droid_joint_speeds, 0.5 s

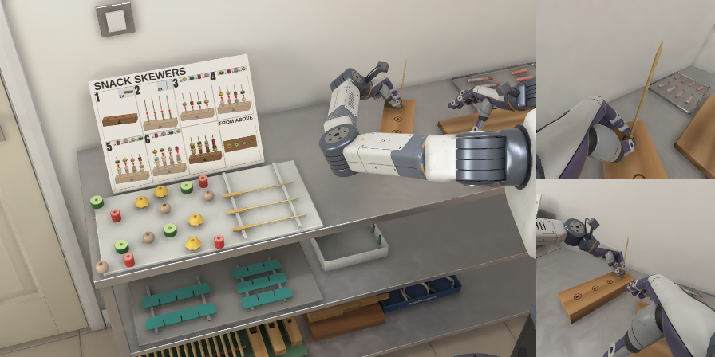R joints 69 23 -83 117 -149 63 -89, 467 117 153, -1 48 -88, 95 28 14, 96, tips 15 -12 123, 21 106 124, 4 106 125, -13 107 122, -28 104 102. L joints 51 45 -53 64 113 -47 -5, 666 244 64, -11 -71 -70, -99 16 -2, 0, tips 16 -36 125, 16 -56 126, 6 -45 62, -10 -43 56, -22 -42 51. Torso joints 732. Base. Camera -885 645 1261, 72 -1 -69, -2 -100 -1

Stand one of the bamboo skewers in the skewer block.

[0.00, 0.00, 0.00, 0.00, 0.00, 0.00, 0.00, 0.00, 0.000, 0.000, 0.000, 0.000, 0.000, 0.000, 0.000, 0.000, 0.000, 0.000, 0.000, 0.000, 0.000, 0.000, 0.000, 0.01, 0.01, 0.00, 0.02, -0.01, -0.01, 0.03, 1.00, 0.000, 0.000, 0.000, 0.000, 0.000, 0.000, 0.000, 0.000, 0.000, 0.000, 0.000, 0.000, 0.000, 0.000, 0.000, 0.000, 0.000, 0.000, 0.000]
